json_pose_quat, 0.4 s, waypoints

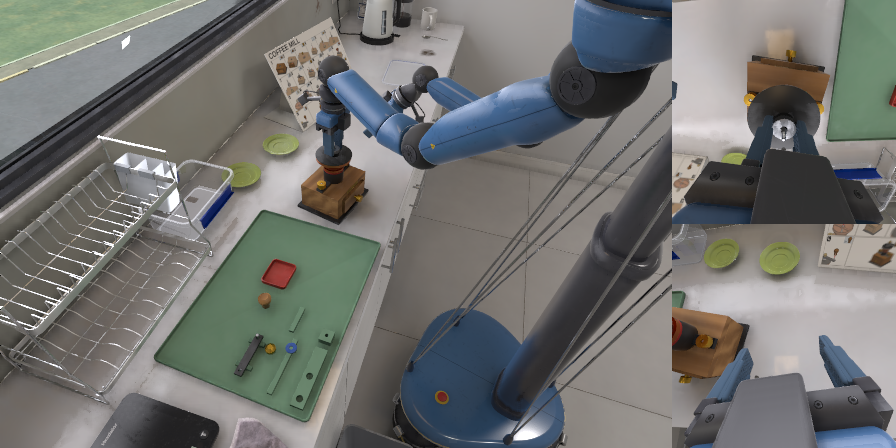R 621 -206 1002, 61 24 -75, 36 -93 0, 94. L 620 21 1045, 0 0 -100, 3 100 0, 31. Base. Camera 91 845 1737, 37 -59 -71, -84 -54 1
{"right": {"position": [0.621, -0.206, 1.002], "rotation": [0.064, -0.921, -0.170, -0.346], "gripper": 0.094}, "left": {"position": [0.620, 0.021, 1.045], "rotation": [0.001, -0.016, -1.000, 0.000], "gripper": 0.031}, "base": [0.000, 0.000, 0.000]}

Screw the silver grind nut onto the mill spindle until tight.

{"left": {"position": [0.620, 0.021, 1.046], "rotation": [0.000, -0.015, -1.000, 0.000], "gripper": 0.043}}
